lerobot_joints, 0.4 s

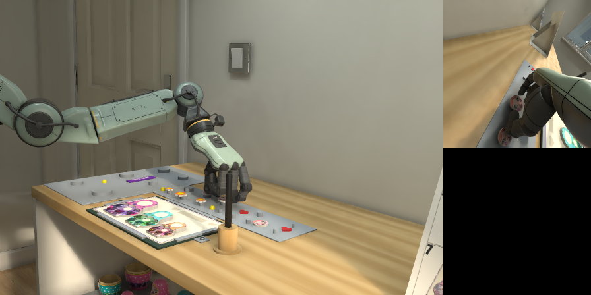R joints 41 47 58 -34 -89 63, 560 -558 811, 0 0 -100, -31 -95 0, 26, tips 22 25 128, 22 88 130, 8 52 89, -13 49 80. Torso joints 525. Camera -414 -1090 1140, 86 48 -18, 49 -87 3
{"j1.pos": 41.0, "j2.pos": 47.1, "j3.pos": 57.6, "j4.pos": -33.8, "j5.pos": -88.8, "j6.pos": 63.1, "grip.pos": 23, "thumb_x.pos": 22.4, "thumb_y.pos": 24.7, "thumb_z.pos": 128.4, "index_x.pos": 22.4, "index_y.pos": 88.1, "index_z.pos": 130.5, "middle_x.pos": 8.2, "middle_y.pos": 52.4, "middle_z.pos": 89.1, "ring_x.pos": -13.5, "ring_y.pos": 48.7, "ring_z.pos": 80.0, "t1.pos": 524.5}

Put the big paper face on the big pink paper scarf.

{"j1.pos": 41.0, "j2.pos": 46.9, "j3.pos": 57.9, "j4.pos": -33.8, "j5.pos": -88.9, "j6.pos": 63.0, "grip.pos": 18, "thumb_x.pos": 22.4, "thumb_y.pos": 28.7, "thumb_z.pos": 128.4, "index_x.pos": 22.4, "index_y.pos": 83.7, "index_z.pos": 130.5, "middle_x.pos": 8.2, "middle_y.pos": 52.2, "middle_z.pos": 89.0, "ring_x.pos": -13.5, "ring_y.pos": 48.7, "ring_z.pos": 80.2, "t1.pos": 524.5}
